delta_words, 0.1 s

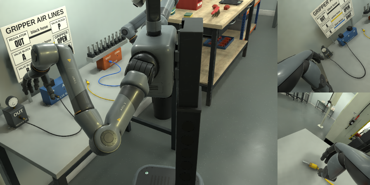R -1 778 1678, 5 100 9, 85 0 -52, 26, tips 17 26 123, 25 68 125, 6 68 124, -13 40 67. L -414 549 911, 0 100 0, 81 0 -58, 96, tips 17 13 122, 29 -106 123, 6 -107 125, -18 -107 121. Base. Camera 1687, -3 53 85, 100 6 0

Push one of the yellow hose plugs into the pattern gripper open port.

R right 5 down 9 away 6 ccw 4 close 1t500500500i500500500m500499500r500500500 L right 0 B500500500
